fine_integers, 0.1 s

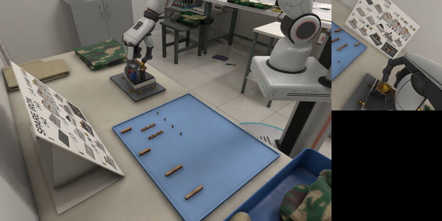R 719 104 129, 0 0 -100, 76 65 0, 9, tips 11 44 154, 39 86 157, 9 63 99, -14 58 88, -31 58 80. Base. Camera 537 955 551, 7 -79 -61, -100 -8 -2
71916,10424,12885,-13175,-28491,31,861,1095,4441,15447,3862,8593,15696,928,6271,9884,-1413,5836,8848,-3071,5792,7964,0,0,0

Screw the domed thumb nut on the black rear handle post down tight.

71950,10392,12903,-13187,-28487,31,0,1095,5141,15347,3762,7893,15496,929,6271,9810,-1426,5827,8772,-3028,5797,7973,14,14,-1
